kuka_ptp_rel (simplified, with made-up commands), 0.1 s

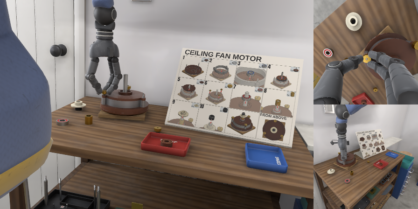R joints 116 5 -132 93 -50 24 -150, 792 54 104, 0 0 -100, 83 -56 0, 11, tips 0 -18 176, 15 16 177, -15 15 177. Torso joints 683. Base. Camera -189 -428 350, 93 26 -26, 29 -96 7

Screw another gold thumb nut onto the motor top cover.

PTP_REL {A1 -0.08, A2 -0.02, A3 -0.03, A4 -0.03, A5 0.03, A6 -0.06, A7 0.00}
GRIP(0.0)
SET_thumb({thumb_x 0.0, thumb_y -7.5, thumb_z 1.6})
SET_index({index_x 0.0, index_y 5.1, index_z 0.6})
SET_middle({middle_x 0.0, middle_y 5.5, middle_z 1.5})
